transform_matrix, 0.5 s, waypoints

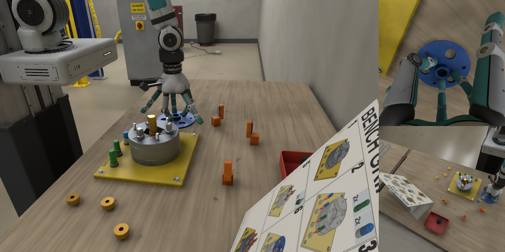R 409 78 23, 0 0 -100, 29 96 0, 43, tips 0 -29 146, 109 -35 133, 18 24 147, -18 24 146, -113 -36 129. Base. Camera 626 -697 392, -19 87 -46, 98 20 -4
matrix: -0.957 0.289 -0.005 0.409 0.289 0.957 -0.002 0.078 0.004 -0.003 -1.000 0.023; gripper: 0.043; thumb: 0.000 -0.029 0.146; index: 0.109 -0.035 0.133; middle: 0.018 0.024 0.147; ring: -0.018 0.024 0.146; little: -0.113 -0.036 0.129
base: 0.000 0.000 0.000

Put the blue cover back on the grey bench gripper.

matrix: -0.959 0.284 -0.003 0.409 0.284 0.959 -0.001 0.079 0.003 -0.002 -1.000 0.021; gripper: 0.034; thumb: 0.000 -0.025 0.146; index: 0.112 -0.036 0.129; middle: 0.015 0.020 0.147; ring: -0.015 0.020 0.146; little: -0.112 -0.036 0.130
